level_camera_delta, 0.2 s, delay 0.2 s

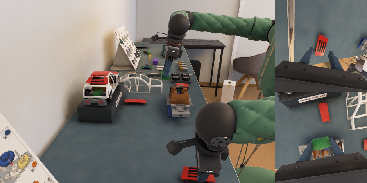R 127 309 992, -21 98 1, 6 0 100, 55. L 171 419 500, 5 89 45, 9 -46 89, 52. Camera 1336, 0 38 93, 100 -1 0

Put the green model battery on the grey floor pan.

R538508420500504500490 L500500500500500500500
